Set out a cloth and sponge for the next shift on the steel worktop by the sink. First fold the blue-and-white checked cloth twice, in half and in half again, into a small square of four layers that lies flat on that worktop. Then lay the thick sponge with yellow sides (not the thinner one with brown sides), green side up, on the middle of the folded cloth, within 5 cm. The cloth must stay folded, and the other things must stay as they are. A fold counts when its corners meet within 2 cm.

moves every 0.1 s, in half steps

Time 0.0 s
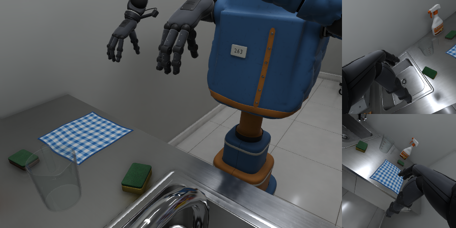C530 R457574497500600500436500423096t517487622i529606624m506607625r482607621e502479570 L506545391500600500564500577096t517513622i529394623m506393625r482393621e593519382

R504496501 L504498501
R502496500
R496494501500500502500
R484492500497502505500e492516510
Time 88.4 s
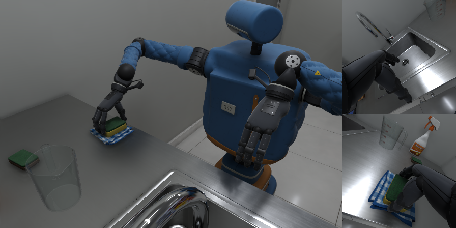C530 R444632454506598481429491430091t517493623i529601624m506602625r483599622e464582559 L553598375500600500564500577096t517513622i529394623m506393625r482393621e635576358

Rt500491498i501507498r499510499
Rt500497499i500504499r500505500
Ri500502500
Rt500501500
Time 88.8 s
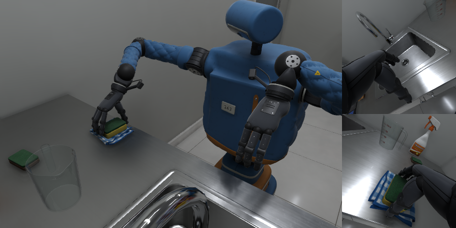C530 R444632454506598481429491430096t517486621i529607623m506607625r482608621e464582559 L553598375500600500564500577096t517513622i529394623m506393625r482393621e635576358

hold
hold
R502496500
R502494500
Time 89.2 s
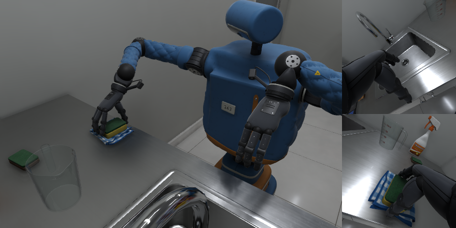C530 R444632454506598481429491430096t517487621i529605624m506607625r482607621e464582559 L553598375500600500564500577096t517513622i529394623m506393625r482393621e635576358

hold
R502492502
R502482502
R502472500
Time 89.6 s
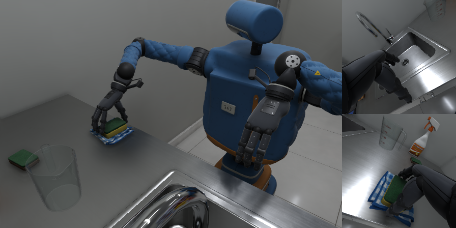C530 R444631454506598481429491430096t517487621i529605624m506607625r482607621e465582559 L553598375500600500564500577096t517513622i529394623m506393625r482393621e635576358

R504460501
R504452501
R502456500
R502464500
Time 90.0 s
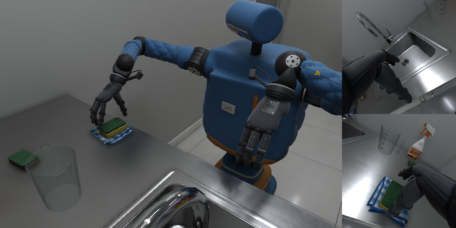C530 R444621454506598481429491430096t517487621i529605624m506607625r482607621e465580559 L553598375500600500564500577096t517513622i529394623m506393625r482393621e635576358

R502478500
hold
hold
hold
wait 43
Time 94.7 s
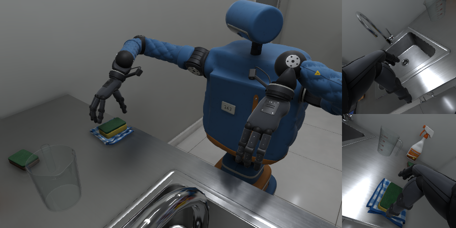C530 R444619454506598481429491430096t517487621i529605624m506607625r482607621e465580558 L553598375500600500564500577096t517513622i529394623m506393625r482393621e635576358

R507478508
R510456519
R518450539
R526454557
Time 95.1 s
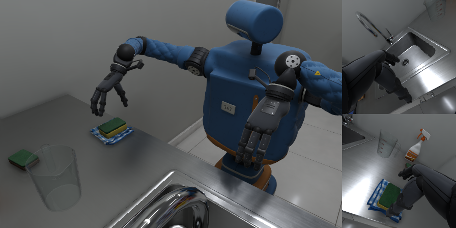C530 R445613456506598481429491430096t517487621i529605624m506607625r482607621e466582562 L553598375500600500564500577096t517513622i529394623m506393625r482393621e635576358

R530460568
R532466568e521546533
R525474555e520534523
R519484537
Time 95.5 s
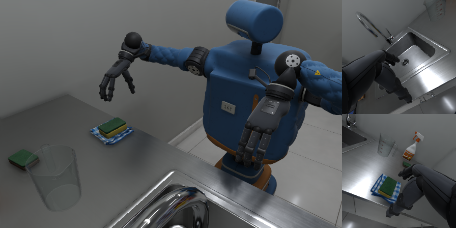C530 R451605471506598481429490431096t517487621i529605624m506607625r482607621e472593569 L553598375500600500564500577096t517513622i529394623m506393625r482393621e635575358

R510490519
hold
hold
hold
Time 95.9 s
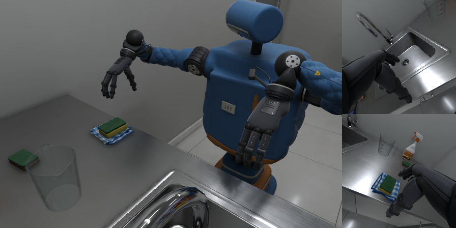C530 R452604474506598481429491430096t517487621i529605624m506607625r482607621e472595570 L553598375500600500564500577096t517513622i529394623m506393625r482393621e635575358

hold
hold
hold
hold
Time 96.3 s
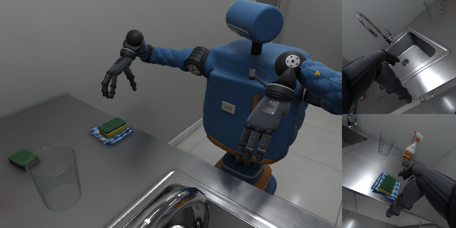C530 R452604474506598481429491430096t517487621i529605624m506607625r482607621e472595570 L553598375500600500564500577096t517513622i529394623m506393625r482393621e635575358

hold
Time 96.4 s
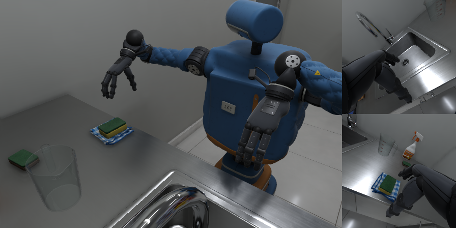C530 R452604474506598481429491430096t517487621i529605624m506607625r482607621e472595570 L553598375500600500564500577096t517513622i529394623m506393625r482393621e635575358

hold
hold
hold
hold
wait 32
done
